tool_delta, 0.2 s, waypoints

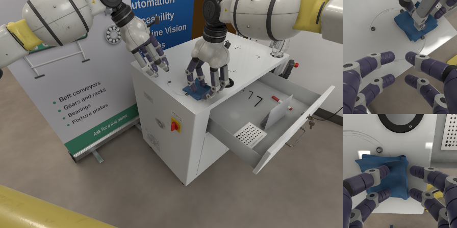R 153 512 671, -2 100 2, 65 3 -76, 44, tips 29 -35 235, 29 34 234, -29 35 235, -29 -35 235. L -54 446 746, 50 87 3, 7 0 -100, 22, tips 30 24 234, 29 -24 235, -29 -24 235, -29 24 235. Camera 1397, 0 71 70, 100 0 0

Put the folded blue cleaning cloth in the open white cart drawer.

R502500510501500500500t500500500i500500500m500500500r500500500 L500499500500500500501t500500500i500500500m500499500r500500500
